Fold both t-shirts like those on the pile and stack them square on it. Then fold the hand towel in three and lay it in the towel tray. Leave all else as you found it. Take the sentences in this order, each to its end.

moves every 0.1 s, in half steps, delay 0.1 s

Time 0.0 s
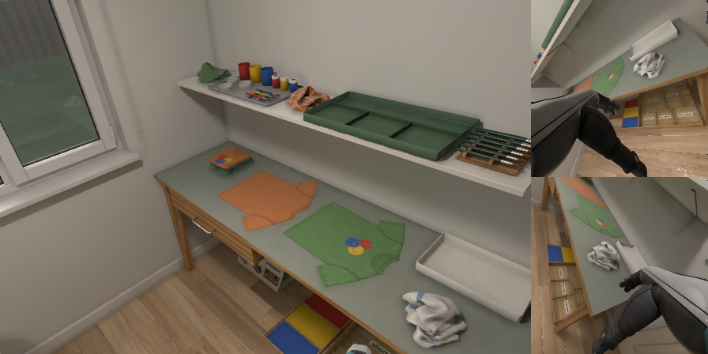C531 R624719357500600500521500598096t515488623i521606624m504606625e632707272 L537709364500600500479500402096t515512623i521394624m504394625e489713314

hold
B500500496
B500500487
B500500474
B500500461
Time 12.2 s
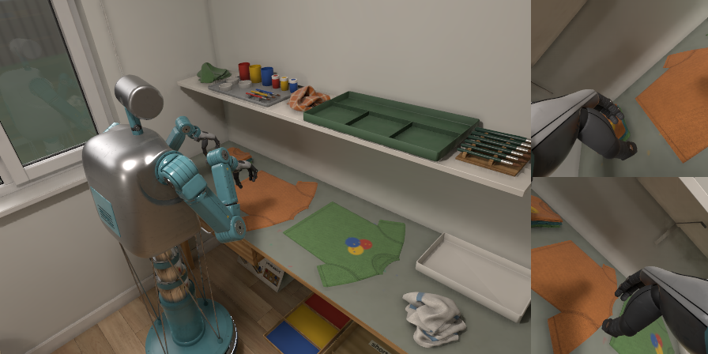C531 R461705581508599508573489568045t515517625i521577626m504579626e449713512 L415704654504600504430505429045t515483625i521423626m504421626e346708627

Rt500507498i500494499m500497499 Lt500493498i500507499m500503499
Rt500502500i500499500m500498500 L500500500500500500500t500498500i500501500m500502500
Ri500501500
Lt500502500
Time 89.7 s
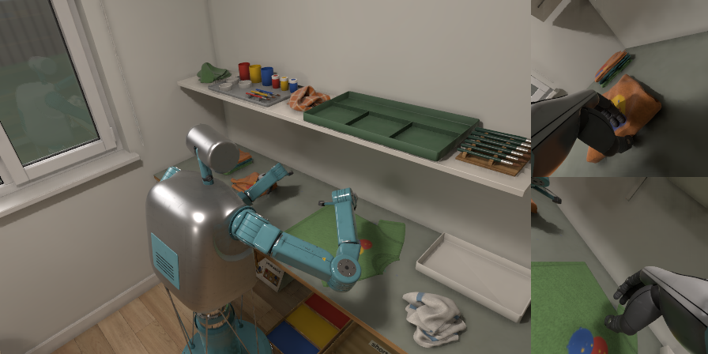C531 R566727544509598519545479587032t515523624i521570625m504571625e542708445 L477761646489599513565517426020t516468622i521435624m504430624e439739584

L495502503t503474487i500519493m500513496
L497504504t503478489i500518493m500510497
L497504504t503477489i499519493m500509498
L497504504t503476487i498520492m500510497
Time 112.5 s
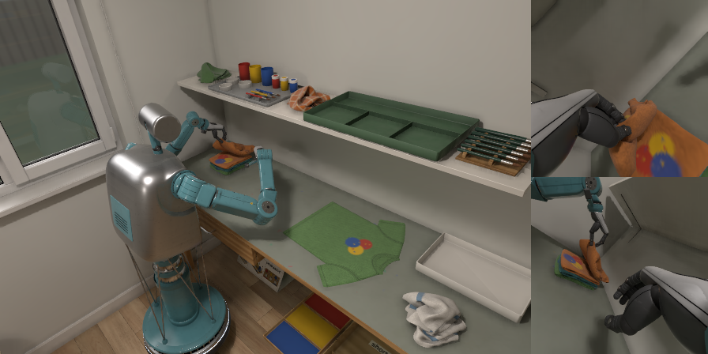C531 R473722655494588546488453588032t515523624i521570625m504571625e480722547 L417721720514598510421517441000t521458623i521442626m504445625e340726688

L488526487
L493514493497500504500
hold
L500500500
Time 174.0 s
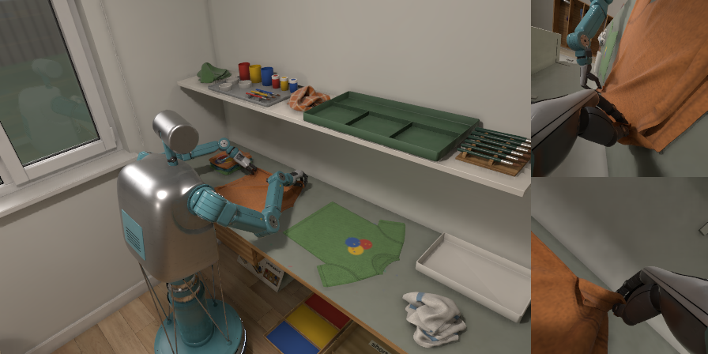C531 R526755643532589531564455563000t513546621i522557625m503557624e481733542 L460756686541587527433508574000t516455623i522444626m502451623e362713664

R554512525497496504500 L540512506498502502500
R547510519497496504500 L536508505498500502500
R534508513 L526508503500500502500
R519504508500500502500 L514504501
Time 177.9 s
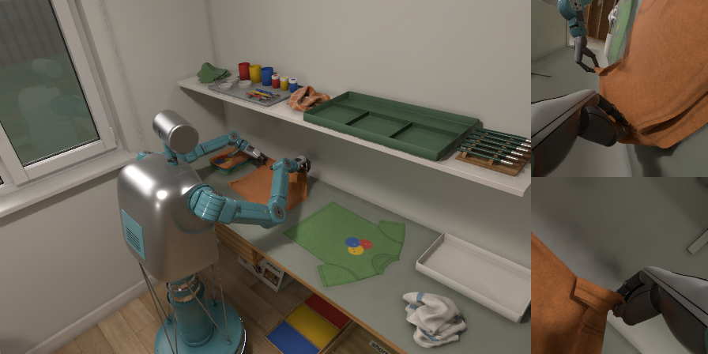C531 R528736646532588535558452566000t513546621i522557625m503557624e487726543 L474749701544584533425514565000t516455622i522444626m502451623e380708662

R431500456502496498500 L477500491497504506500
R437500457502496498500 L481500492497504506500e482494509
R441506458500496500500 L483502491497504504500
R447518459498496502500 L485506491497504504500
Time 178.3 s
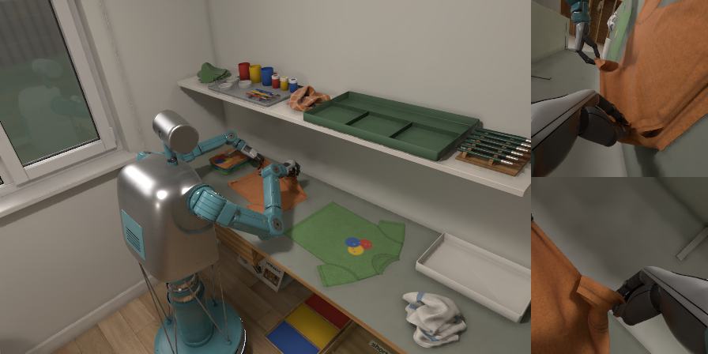C531 R514736637532586539555450567000t513546621i522557625m503557624e484734534 L469749699542586530427512567000t516455622i522444626m502451623e376708663

R448534463497496504500e487524461 L487514491
R452548464 L487518493499502504500
R456558465498498502500 L487522493497502504500
R457562469498498502500 L489524494497502504500
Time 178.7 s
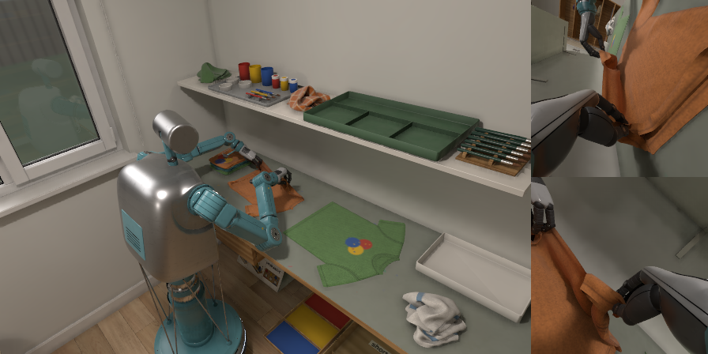C531 R503742629530587538554451569000t513546621i522557625m503557624e481740526 L466752697541587528428511569000t516455622i522444626m502451623e373709664

R468556475498498502500 L491522494498502502500
R477546481498498502500 L493516495500502502500
R488528487 L494510499
L498504500
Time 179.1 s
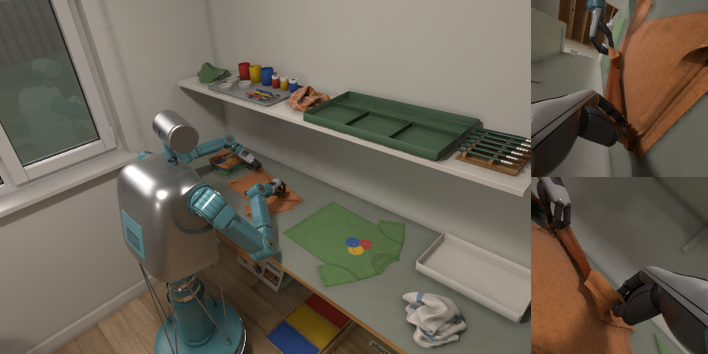C531 R496754623529588537554453570000t513546621i522557625m503557624e476746518 L464756696539588526429511570000t516455622i522444626m502451623e372711663

hold
hold
hold
R509496506 L500500502
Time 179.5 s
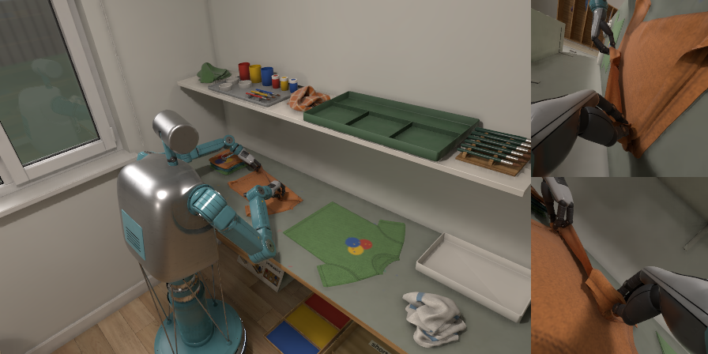C531 R495755623529588537553453570000t513546621i522557625m503557624e475746517 L464757696539588526429511570000t516455622i522444626m502451623e372711663

R518492512500500502500 L501500504
R527492518498500502500 L503500505498500500500
R531492520497498504500 L503500505
R534494523497498504500 L503500505
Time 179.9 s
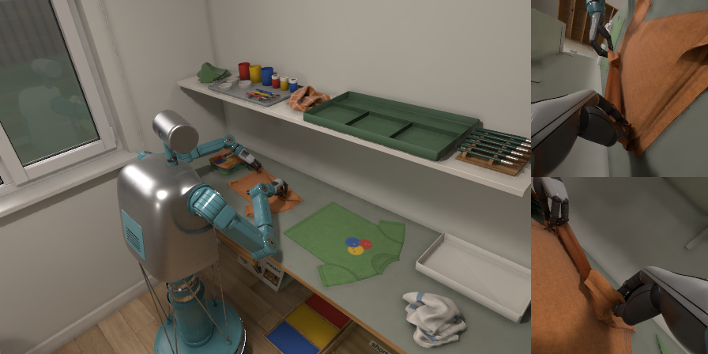C531 R500754625528589536554454571000t513546621i522557625m503557624e477745520 L464757696539588526429511570000t516455622i522444626m502451623e373711663

R534496523 L506500503
R532502523497500504500e518480522 L504502503
R530506524495500505500 L504502503
R530510524493500505500 L501504504
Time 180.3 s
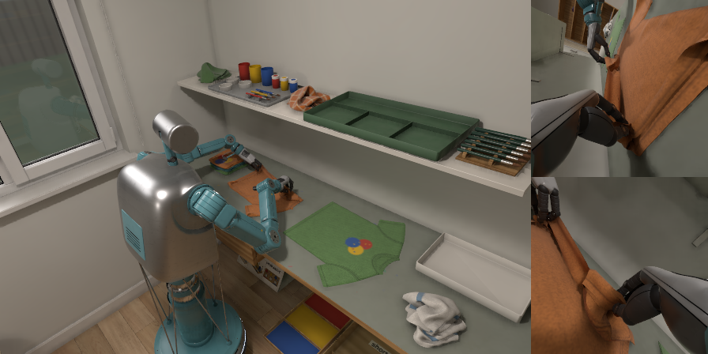C531 R506754630525591534555458572000t513546621i522557625m503557624e481741525 L465757697539588525429511570000t516455622i522444626m502451623e375710663

R528512522495500503500 L501506504
R525512517495500503500 L502506502
R518510512
R509506506
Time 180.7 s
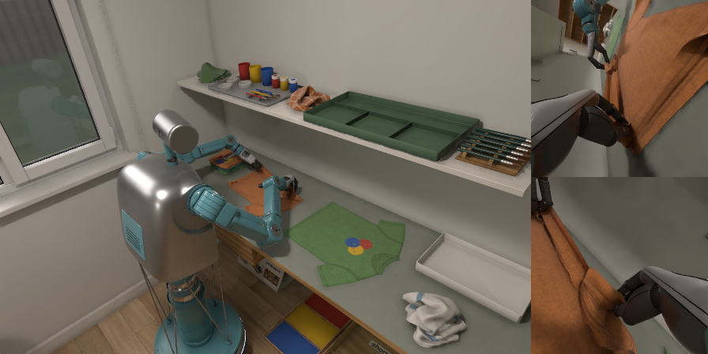C531 R512756635523593530556462574000t513546621i522557625m503557624e483737530 L465758698539588525429511570000t516455622i522444626m502451623e376710662

hold
hold
R502480502 L504490503500498498500
R505460505500502500500 L506478503501496496500
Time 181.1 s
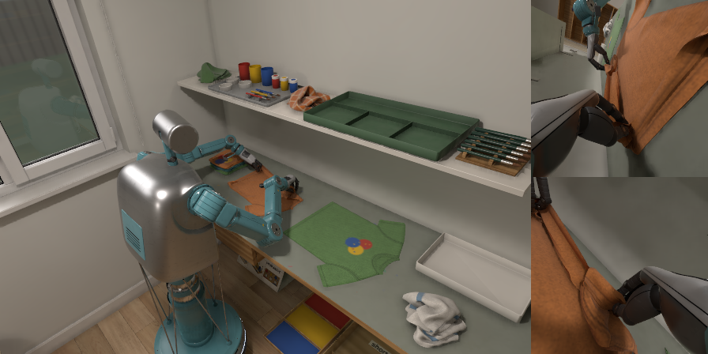C531 R513757635523593530556462574000t513546621i522557625m503557624e483737531 L466758698539588526429511570000t516455622i522444626m502451623e376710662

R511442508500504498500 L507468504504492493500
R518438514502504498500 L509468504506490491500
R526448521502504498500 L513472507506490489500
R535464529502504498500 L517480507504490489500
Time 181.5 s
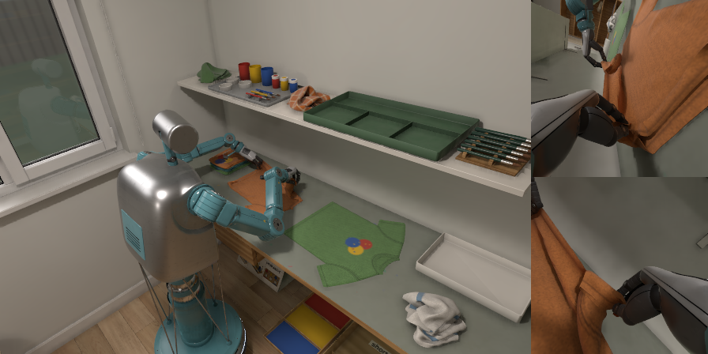C531 R516745637524592531557461572000t513546621i522557625m503557624e485733534 L468752699542585531426513566000t516455622i522444626m502451623e373710663

R546482537503504496500 L522492514504488489500
R554498545505504497500 L529502518505484487500
R563510551505506497500 L533508519505482485500
R567516552505506495500 L533510519505482483500
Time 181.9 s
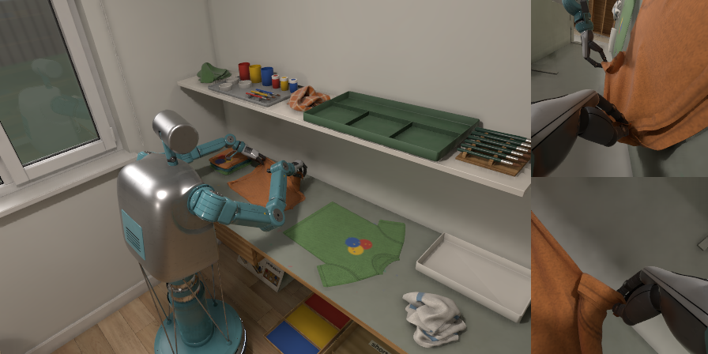C531 R526742646527591532559459569000t513546621i522557625m503557624e486727542 L473750702547580538421518559000t516455622i522444626m502451623e373711662

R559522544505504495500 L529512518505484487500
R548530534505502495500 L524518513502486490500
R540542526507502493500 L520524510502486490500
R532552523507502493500 L517528509502486490500
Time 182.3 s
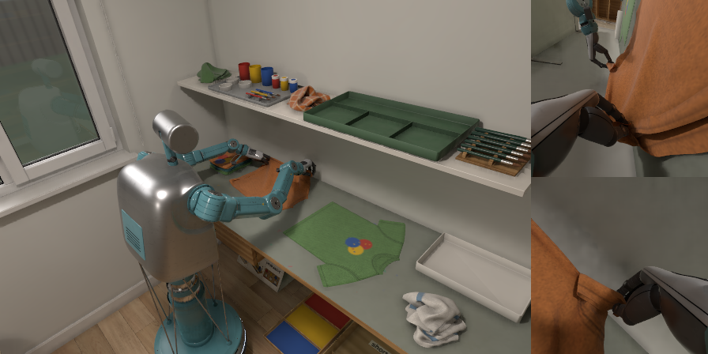C531 R538747655530589534559455566000t513546621i522557625m503557624e484719553 L479753705549575545417524550000t516455622i522444626m502451623e377715660

R519552516505502495500 L513526509502490492500
R511540508 L507524505501492494500
R506524503502500498500 L502514502
hold
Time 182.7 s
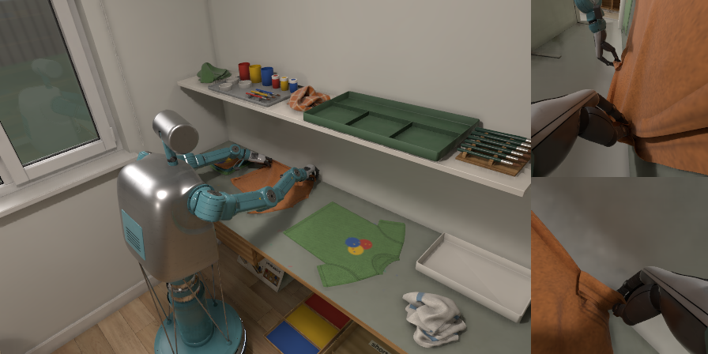C531 R542756658533587536559451564000t513546621i522557625m503557624e480715560 L481758707549572549415528544000t516455622i522444626m502451623e380718656

hold
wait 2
Rt506526485i498476488m502489494 Lt504470482i497527486m503507496
Rt504510496i499488495m502496498 Lt502487493i498513493m502499499
Rt502490502i499502499m501504500 Lt500507501i499498499m501490502
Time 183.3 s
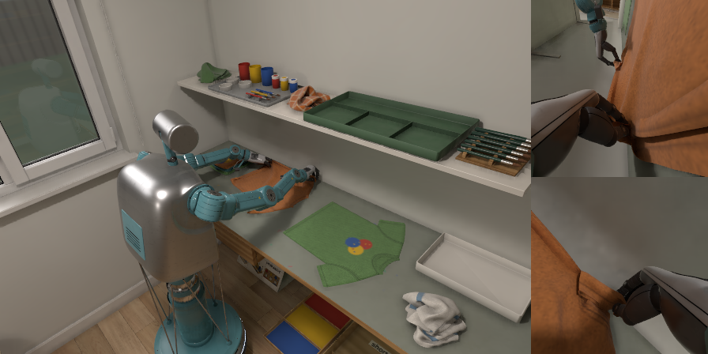C531 R542757658533587537559450564000t513546621i521557625m503557624e480714561 L481758707549572549415528544000t516455622i522444626m503450623e380719656

Rt502483504i499507501m500507501 Lt499515502i499492499m500487502
Rt502482504i499508501m500507501 Lt499517503i500492500m501488502
hold
Rt500497500i500502500m500501500 Lt499504500i500498500m500498500
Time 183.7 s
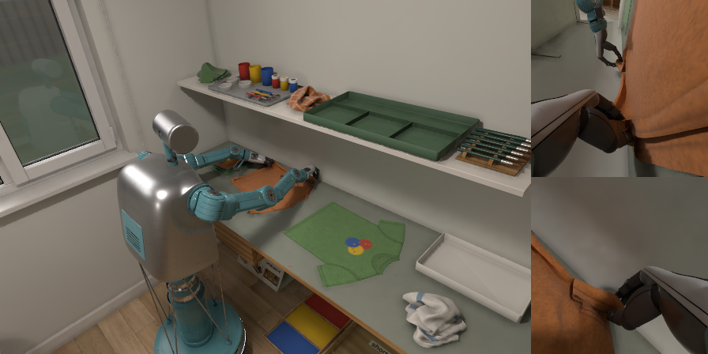C531 R542757658533587537559451564016t515532624i521563626m504563625e480714561 L481758707549572549415528544015t516467624i521437625m504437625e380719656

hold
Rt500497500i500503500m500503500 Lt500504500i500496500m500497500
Rt500494500i500506500m500507500 Lt500506500i500494500m500494500
Rm500506500
Li500497500
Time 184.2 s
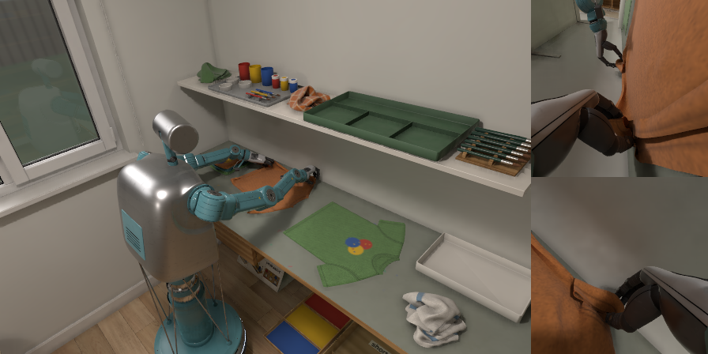C531 R542757658533587537559450564027t515526625i521568626m504568625e480714560 L481758707549572549415528544028t515475624i521432625m504432625e380719656

hold
hold
R500498500t500498500i500502500m500501500 L502498500t500502500i500499500m500499500
R498494498e510504490 L502494500
R498494498e513506488 L500492500
